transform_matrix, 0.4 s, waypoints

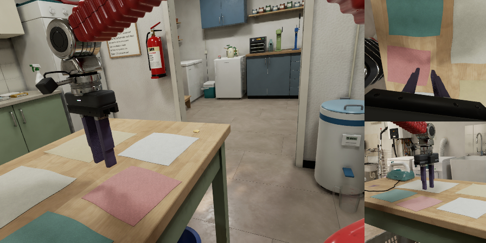R 472 500 929, -1 0 -100, 83 56 0, 38. Camera -51 454 1163, 91 -28 -32, -33 -94 -11
matrix: -0.561 0.828 -0.005 0.472 0.828 0.561 0.001 0.500 0.004 -0.004 -1.000 0.929; gripper: 0.038

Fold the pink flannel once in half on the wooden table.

matrix: -0.561 0.828 -0.006 0.473 0.828 0.561 0.000 0.497 0.004 -0.004 -1.000 0.919; gripper: 0.034
